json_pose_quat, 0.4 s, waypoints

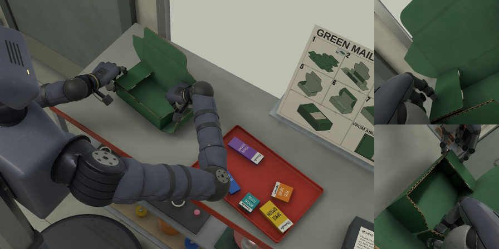R 545 -91 35, 16 1 -99, 5 100 1, 0, tips 16 39 124, 17 50 125, 6 45 63, -10 43 55, -22 42 50. L 498 124 72, 42 0 -91, -91 -6 -42, 24, tips 14 -24 124, 15 -81 126, 6 -45 64, -10 -43 56, -22 -42 51. Base. Camera -229 -676 1370, 46 32 -83, 58 -81 1
{"right": {"position": [0.545, -0.091, 0.035], "rotation": [0.080, 0.025, 0.996, 0.005], "gripper": 0.000, "thumb": [0.016, 0.039, 0.124], "index": [0.017, 0.050, 0.125], "middle": [0.006, 0.045, 0.063], "ring": [-0.010, 0.043, 0.055], "little": [-0.022, 0.042, 0.050]}, "left": {"position": [0.498, 0.124, 0.072], "rotation": [0.145, -0.710, 0.671, -0.157], "gripper": 0.024, "thumb": [0.014, -0.024, 0.124], "index": [0.015, -0.081, 0.126], "middle": [0.006, -0.045, 0.064], "ring": [-0.010, -0.043, 0.056], "little": [-0.022, -0.042, 0.051]}, "base": [0.000, 0.000, 0.000]}

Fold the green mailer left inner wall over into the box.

{"right": {"position": [0.544, -0.093, 0.021], "rotation": [0.070, 0.023, 0.997, 0.001], "thumb": [0.020, 0.070, 0.108], "index": [0.024, 0.018, 0.106], "little": [-0.021, 0.042, 0.050]}, "left": {"position": [0.500, 0.124, 0.067], "rotation": [0.161, -0.715, 0.668, -0.127], "gripper": 0.010, "thumb": [0.016, -0.027, 0.123], "index": [0.015, -0.072, 0.125], "middle": [0.006, -0.044, 0.066], "ring": [-0.010, -0.042, 0.059], "little": [-0.021, -0.041, 0.053]}}
